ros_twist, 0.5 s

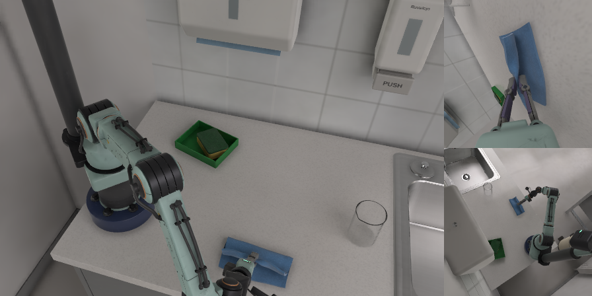R 202 -317 40, 59 48 -65, -50 -41 -76, 5. Camera -79 -688 839, 34 63 -70, 88 -47 1

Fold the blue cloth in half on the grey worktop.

twist: {linear: {x: -0.002, y: -0.002, z: -0.004}, angular: {x: 0.02, y: -0.01, z: 0.00}}
gripper: {position: 0.022}
